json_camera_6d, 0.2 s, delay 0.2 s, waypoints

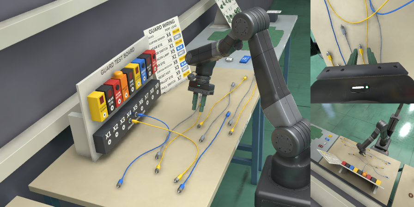R 194 22 1696, -14 97 18, -77 -22 60, 28. Base. Camera 914, -10 -88 -46
{"arm": {"position": [0.194, 0.022, 1.696], "rotation": [-0.622, 0.053, -0.781, -0.770, -0.223, 0.598], "gripper": 0.028}, "base": [0.000, 0.000, 0.000]}

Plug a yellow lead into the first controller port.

{"arm": {"position": [0.206, 0.054, 1.714], "rotation": [-0.528, 0.077, -0.846, -0.842, -0.174, 0.510], "gripper": 0.028}, "base": [0.000, 0.000, 0.000]}
